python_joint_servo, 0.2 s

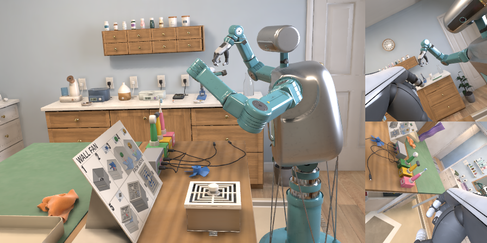R joints 95 60 -23 100 93 -112 -9, 460 -359 372, 12 -12 -99, 71 71 0, 16, tips 17 25 107, 17 69 108, 6 44 74. L joints 78 72 -37 110 149 -74 -30, 381 212 339, -21 -55 -80, -23 83 -51, 72, tips 15 12 123, 15 -105 124, 6 -43 74. Torso joints 220. Base. Camera 115 1694 580, 27 -93 -25, -96 -26 -5
right.servo_j([1.653, 1.042, -0.408, 1.753, 1.617, -1.960, -0.163])
right.gripper.move(0.016)
right.move_thumb(0.017, 0.025, 0.107)
right.move_index(0.017, 0.069, 0.108)
right.move_middle(0.006, 0.044, 0.074)
left.servo_j([1.363, 1.262, -0.646, 1.921, 2.593, -1.293, -0.515])
left.gripper.move(0.072)
left.move_thumb(0.015, 0.012, 0.123)
left.move_index(0.015, -0.105, 0.124)
left.move_middle(0.006, -0.043, 0.074)
torso.move(0.220)
base.move(0.000, 0.000, 0.000)

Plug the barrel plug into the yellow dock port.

right.servo_j([1.649, 1.044, -0.407, 1.754, 1.617, -1.958, -0.165])
left.servo_j([1.481, 1.050, -0.861, 1.852, 2.581, -1.296, -0.844])
left.move_index(0.015, -0.106, 0.124)
